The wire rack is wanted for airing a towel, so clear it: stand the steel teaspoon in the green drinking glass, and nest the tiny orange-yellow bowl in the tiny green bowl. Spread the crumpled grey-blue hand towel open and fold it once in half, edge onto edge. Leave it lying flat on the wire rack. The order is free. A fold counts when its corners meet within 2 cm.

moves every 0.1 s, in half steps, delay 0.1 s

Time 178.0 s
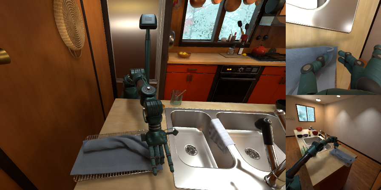C532 R518640339511589455511454412029t500475644i535603629m512523646r488523646l465603629

R467446483496500502500t500499500
R440450501499500503500
R419464518503502505500
R401478534505502506500
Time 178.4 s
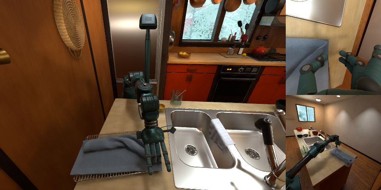C532 R509630337510588453511452413032t500474644i535603629m512524646r488524646l465603629

R391488541506502508500
R384490544506500508500
R388494544508500507500
R385496543507502505500
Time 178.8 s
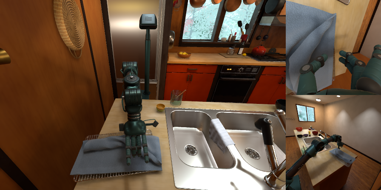C532 R486628346505590457513457411032t500474644i535603629m512524646r488524646l465603629

R386500541506502504500
R381504539507500501500
R382510536506500499500
R384512533506500499500
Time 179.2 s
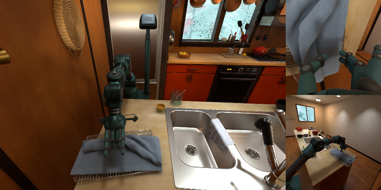C532 R462628354503592461514461409032t500474644i535603629m512524646r488524646l465603629

R384510533505500497500
R385510534505500497500
R391510532505500497500
R414508525
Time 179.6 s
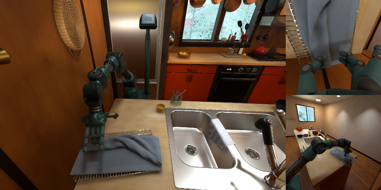C532 R438630361504593464513464408032t500474644i535603629m512524646r488524646l465603629

R440506519504500500500
R471502510
hold
hold
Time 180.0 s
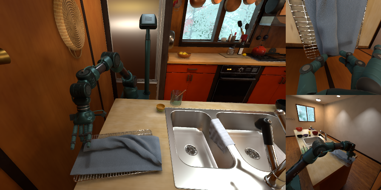C532 R427631364505594466513466407032t500474644i535603629m512524646r488524646l465603629

hold
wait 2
R503508501507502501500
R507520501514506502500
R512534501523512502500
